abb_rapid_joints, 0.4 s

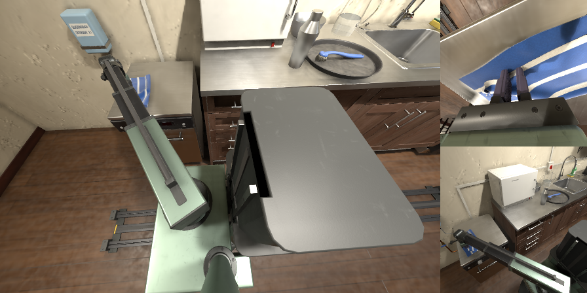R joints 59 175 175 0 -90 -50, 438 -640 739, 0 1 -100, -15 -99 -1, 13. Torso joints 452. Base. Camera -49 102 1318, -3 -52 -85, -100 7 0
MoveAbsJ [58.9,174.9,174.9,0.5,-90.4,-49.9], vmax, fine, tool0;
g_MoveTo 13.3;
Set_torso [452.0];
Set_base [0.0,0.0,0.0];

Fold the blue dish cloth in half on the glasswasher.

Set_torso [447.0];
Set_base [-0.2,0.0,0.0];
